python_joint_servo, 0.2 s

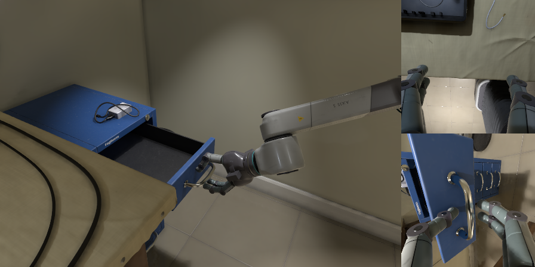R joints -52 77 56 123 -155 27 61, 608 -451 548, 79 -1 -61, -61 1 -79, 31, tips 0 -25 145, 12 23 147, -12 23 147. L joints 19 118 18 108 -62 86 -65, 566 362 822, 0 0 -100, 0 -100 0, 126, tips 0 75 145, 12 -74 147, -12 -74 147. Torso joints 6. Camera 366 40 1043, 39 -74 -55, -87 -49 3
right.servo_j([-0.915, 1.351, 0.975, 2.151, -2.714, 0.464, 1.065])
right.gripper.move(0.031)
right.move_thumb(0.000, -0.025, 0.145)
right.move_index(0.012, 0.023, 0.147)
right.move_middle(-0.012, 0.023, 0.147)
left.servo_j([0.339, 2.066, 0.316, 1.892, -1.084, 1.499, -1.139])
left.gripper.move(0.126)
left.move_thumb(0.000, 0.075, 0.145)
left.move_index(0.012, -0.074, 0.147)
left.move_middle(-0.012, -0.074, 0.147)
torso.move(0.006)

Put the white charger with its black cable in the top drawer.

right.servo_j([-0.916, 1.351, 0.976, 2.152, -2.713, 0.464, 1.064])
right.gripper.move(0.029)
right.move_thumb(0.000, -0.024, 0.146)
right.move_middle(-0.012, 0.022, 0.147)
